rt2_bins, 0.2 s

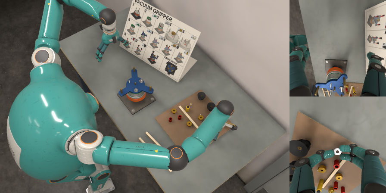R 614 -363 33, 0 0 -100, -80 -60 0, 11, tips 0 -16 129, 12 12 131, -12 12 131. L 384 218 164, -1 0 -100, 100 9 -1, 126, tips 0 84 140, 12 -83 141, -12 -83 141. Base. Camera 63 -672 1284, 25 44 -86, 87 -50 0

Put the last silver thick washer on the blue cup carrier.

0 128 128 128 128 128 128 255 128 128 128 128 128 128 128 128 128 128 128 128 128 128 128 0 128 128 128 128 128 128 128 128 128 128 128 128
